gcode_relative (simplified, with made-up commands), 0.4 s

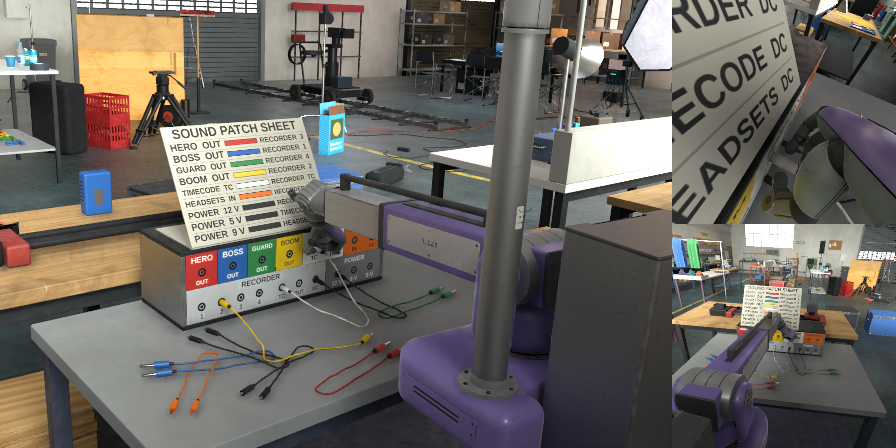R 830 -53 130, 36 14 -92, 18 -98 -8, 9, tips 17 27 104, 17 68 105, 7 34 80, -8 30 73, -18 32 65. Base. Camera -752 900 751, 81 -52 -28, -53 -85 4

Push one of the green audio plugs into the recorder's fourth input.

G91 G1 X-26.7 Y-4.3 Z14.4
M100 (middle) -0.9 1.4 3.2
M100 (ring) 0.1 0.9 3.8
M100 (little) -0.5 1.3 5.1
